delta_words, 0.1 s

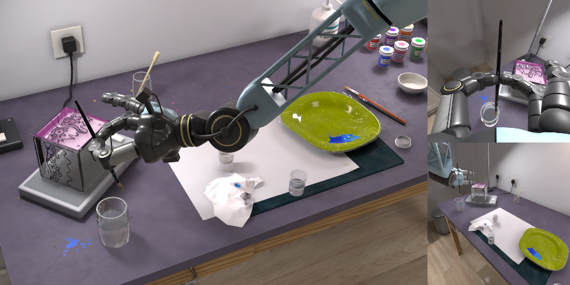R -204 754 902, -93 32 20, 22 0 98, 0, tips 0 -14 157, 30 101 174, 0 9 160, -30 101 173. Camera 1000, 2 64 77, 100 -3 0

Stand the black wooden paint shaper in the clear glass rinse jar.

R left 19 down 4 near 12 cw 1t500502499m500496498r500500500
